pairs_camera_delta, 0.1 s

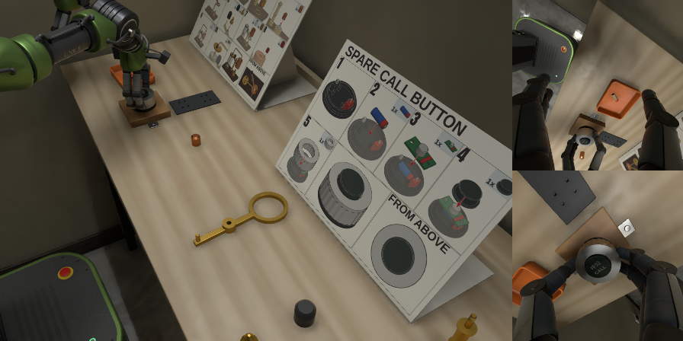R -276 -179 1123, -1 74 68, -10 67 -73, 50, tips 0 -35 145, 12 34 146, -12 32 147. L -440 -334 1183, -1 73 68, 60 -54 59, 126, tips 0 75 145, 12 -74 147, -12 -74 147. Base. Camera 683, 0 -73 -68

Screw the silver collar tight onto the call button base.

R: position x=+1 y=+0 z=+1 rotation rx=+0.1 ry=+0.0 rz=+0.0 grip=+7 thumb thumb_x=+0 thumb_y=-4 thumb_z=+0 index index_x=+0 index_y=+4 index_z=+0 middle middle_x=+0 middle_y=+4 middle_z=+0 | L: position x=+0 y=+0 z=+0 thumb thumb_x=+0 thumb_y=-1 thumb_z=+0 index index_x=+0 index_y=+1 index_z=+0 middle middle_x=+0 middle_y=+0 middle_z=+0 | base forward=+0 left=+0 turn_left=+0.0
